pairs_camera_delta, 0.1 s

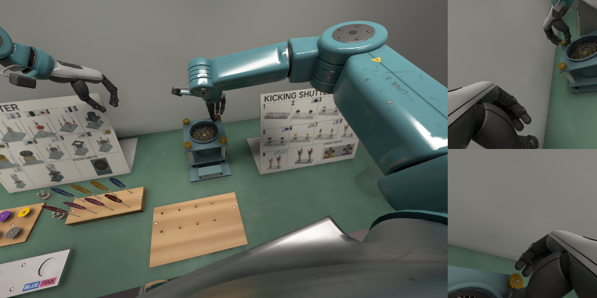R -29 -132 572, 1 60 80, 34 -75 56, 31, tips 15 24 125, 21 70 126, 4 70 126. L -358 -135 459, 0 60 80, -57 66 -50, 19, tips 15 -30 125, 21 -64 126, 4 -64 125. Base. Head -19 53. Camera 537, 0 -60 -80

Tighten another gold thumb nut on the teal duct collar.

R: position x=+0 y=+1 z=-1 rotation rx=+0.0 ry=-12.1 rz=-15.9 grip=+1 thumb thumb_x=-1 thumb_y=-2 thumb_z=+0 index index_x=-1 index_y=+0 index_z=+0 middle middle_x=+0 middle_y=+0 middle_z=+0 | L: position x=+0 y=+0 z=+0 rotation rx=+0.0 ry=+0.1 rz=+0.0 grip=+1 thumb thumb_x=+0 thumb_y=+0 thumb_z=+0 index index_x=+0 index_y=+0 index_z=+0 middle middle_x=+0 middle_y=+0 middle_z=+0 | base forward=+0 left=+0 turn_left=+0.0 | head pan=+0.1 tilt=+0.0
